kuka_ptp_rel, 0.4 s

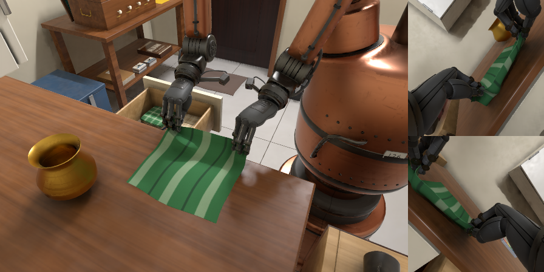R joints 61 41 -3 123 -66 -58 -5, 367 -421 915, 45 5 -89, 89 7 45, 0, tips 13 31 103, 18 40 105, 3 36 104, -11 38 102. L joints -66 81 -4 102 60 -58 -19, 364 -266 914, 43 -10 -90, -87 22 -44, 0, tips 11 -38 105, 19 -43 106, 4 -42 106, -10 -38 102. Torso joints 206. Camera 763 -144 1319, -66 -34 -67, -45 89 -1

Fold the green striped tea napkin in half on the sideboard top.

R: PTP_REL {A1 -8.45, A2 -8.66, A3 0.94, A4 -1.35, A5 1.45, A6 19.08, A7 10.53}
L: PTP_REL {A1 5.70, A2 -7.50, A3 1.10, A4 -4.83, A5 12.98, A6 13.56, A7 -19.66}
